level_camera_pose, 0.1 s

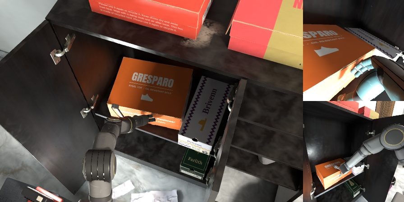R -116 1328 646, -4 88 47, 100 0 9, 52, tips 13 6 104, 18 71 105, 4 72 105. Camera 1424, -5 88 48, 100 6 0
R471832412496588547600500509052t500500500i500500500m500500500

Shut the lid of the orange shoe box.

R471832412496588547600500509053i501502500
